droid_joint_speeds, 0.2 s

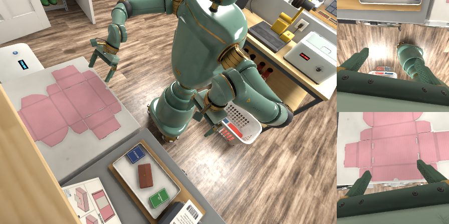R joints 81 28 -73 97 75 -90 75, 613 -82 139, 58 17 -80, 30 -95 1, 110. L joints 119 74 -84 108 164 -147 97, 403 398 291, 0 0 -100, 0 -100 0, 110. Torso joints 310. Base. Camera 736 507 785, -42 -32 -85, -83 52 22

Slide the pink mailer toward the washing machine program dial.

[-0.08, -0.01, 0.18, -0.15, 0.85, -0.88, 0.65, 0.00, -0.01, 0.01, 0.00, 0.01, -0.01, 0.01, -0.01, 0.00, 0.003, 0.000, 0.000, 0.00]
